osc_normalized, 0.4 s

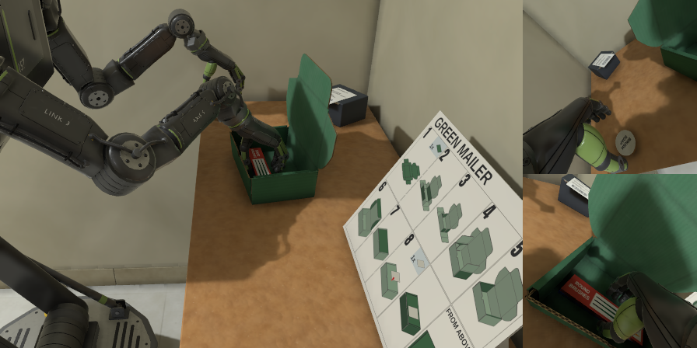R 556 63 828, 0 0 -100, 99 13 0, 48, tips 15 15 124, 21 77 126, 4 77 125, -13 78 122, -28 80 110. L 475 385 887, 0 0 -100, -99 -14 0, 82, tips 15 2 124, 21 -95 126, 4 -95 125, -12 -95 121, -28 -95 107. Base. Camera 440 -937 1422, 10 85 -52, 99 -10 2

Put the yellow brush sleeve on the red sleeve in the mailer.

[0.000, 0.000, 0.191, 0.000, 0.000, 0.000, 0.02, 0.000, 0.000, 0.000, 0.000, 0.000, 0.000, 0.000, 0.000, 0.000, 0.000, 0.000, 0.000, 0.000, 0.000, 0.000, 0.000, 0.000, 0.000, 0.000, 0.000, 0.000, -0.70, 0.000, 0.000, 0.000, 0.000, 0.000, 0.000, 0.000, 0.000, 0.000, 0.000, 0.000, 0.000, 0.000, 0.000, 0.000, 0.000, 0.000, 0.000]
